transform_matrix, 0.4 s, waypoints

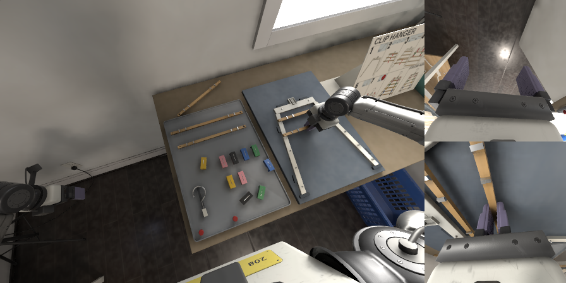R 375 -515 38, 0 0 -100, -100 -2 0, 11. L 386 471 51, 0 0 -100, 0 -100 0, 94. Base. Head -18 69. Camera 213 -18 640, 35 -11 -93, -31 -95 0
right matrix: 0.020 -1.000 0.001 0.375 -1.000 -0.020 0.002 -0.515 -0.002 -0.001 -1.000 0.038; gripper: 0.011
left matrix: 1.000 0.001 0.000 0.386 0.001 -1.000 0.000 0.471 0.000 0.000 -1.000 0.051; gripper: 0.094
base: 0.000 0.000 0.000
head: -0.314 1.198

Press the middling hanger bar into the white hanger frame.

right matrix: 0.020 -1.000 0.003 0.375 -1.000 -0.020 -0.001 -0.514 0.001 -0.002 -1.000 0.038; gripper: 0.026
head: -0.310 1.199
